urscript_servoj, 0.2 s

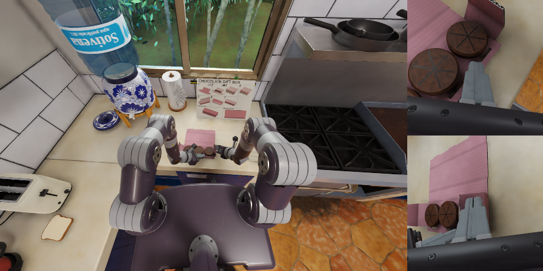R joints 3 23 83 76 145 50 40, 435 -113 67, 63 40 -66, 3 -87 -50, 0. L joints -9 55 46 87 128 54 -9, 395 -11 21, 29 -69 -66, -92 -39 0, 0. Torso joints 893. Base. Camera 10 -5 856, 55 -2 -83, -4 -100 0
servoj([0.0536, 0.3968, 1.4445, 1.3219, 2.5360, 0.8660, 0.7066]) # right
rq_move(255) # right
servoj([-0.1652, 0.9613, 0.8100, 1.5185, 2.2348, 0.9362, -0.1567]) # left
rq_move(255) # left
set_torso([0.893])
set_base([0.000, 0.000, 0.0000])

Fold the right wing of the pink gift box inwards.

servoj([-0.0024, 0.4620, 1.4480, 1.2604, 2.5919, 0.8728, 0.7042]) # right
rq_move(241) # right
servoj([-0.1703, 0.9700, 0.8080, 1.5121, 2.2396, 0.9262, -0.1519]) # left
set_base([0.000, 0.000, -0.0003])
